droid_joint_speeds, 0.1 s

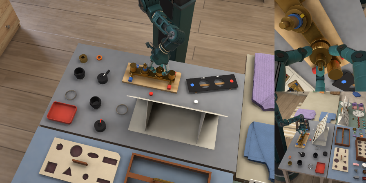R joints -79 0 97 -40 -106 -83, 199 265 81, 0 0 -100, -90 44 0, 38, tips 0 -27 152, 24 14 152, -23 14 152. Torso joints 838. Base. Camera 807 928 1321, -30 -43 -85, -79 61 -3

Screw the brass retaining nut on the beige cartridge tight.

[0.00, 0.02, -0.06, 0.02, -0.02, 0.09, 0.85, 0.000, 0.000, 0.000, 0.000, 0.000, 0.000, 0.000, 0.000, 0.000, 0.000, 0.000, 0.000, 0.00]
